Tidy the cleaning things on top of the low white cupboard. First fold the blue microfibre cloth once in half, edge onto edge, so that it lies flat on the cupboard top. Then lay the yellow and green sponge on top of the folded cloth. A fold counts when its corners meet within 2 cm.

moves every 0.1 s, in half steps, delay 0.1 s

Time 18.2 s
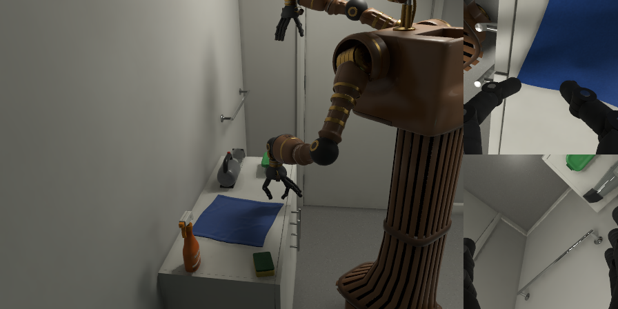C525 R567576755500600500417500444126t500425645i523574647m500574647r477574647e636546712 L534729619500599488400500508037t500528645i523398629m500473647r477398629e570647552

L502536502514500500500
L500528500512500500500
L500518498508500499500
L502508498
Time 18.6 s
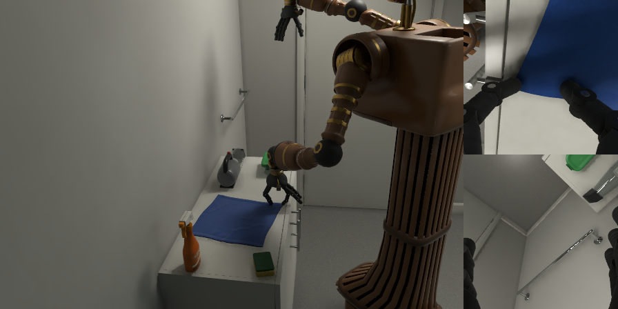C525 R567576755500600500417500444126t500425645i523574647m500574647r477574647e635548713 L534737620500600499400500508037t500528645i523398629m500473646r477398629e573648551

L502508498502500500500t500501500
Lm500499501
hold
L498506498t500496500m500503501
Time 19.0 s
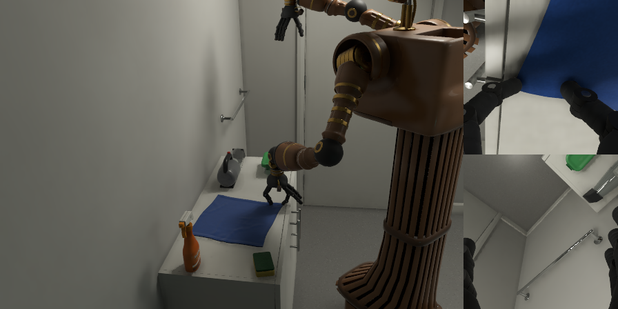C525 R567576756500600500417500444126t500425645i523574647m500574647r477574647e635548713 L535738620499600500400499508037t500529645i523398629m500474646r477398629e573647550

L494504499
R500498500e502494498 L490504499t500491501m500504501
R496502499e500496498 L488504498t500496500m500504500
L486504498t500489500m500511500
